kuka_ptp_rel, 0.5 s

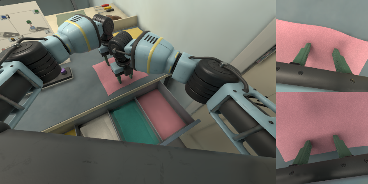R joints 110 -10 -85 56 -105 87 -152, 554 111 814, 5 4 -100, 62 -79 0, 56. L joints 112 17 -84 44 82 -87 65, 683 211 813, 0 0 -100, 61 -79 0, 56. Torso joints 356. Base. Head 6 57. Camera 200 7 1243, 54 5 -84, 10 -100 0

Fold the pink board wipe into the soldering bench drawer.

R: PTP_REL {A1 -0.02, A2 -0.04, A3 0.01, A4 -0.10, A5 -0.01, A6 -0.20, A7 -0.36}
R: GRIP(50.1)
L: PTP_REL {A1 0.05, A2 0.21, A3 0.03, A4 0.45, A5 -0.06, A6 0.01, A7 0.18}
L: GRIP(50.1)
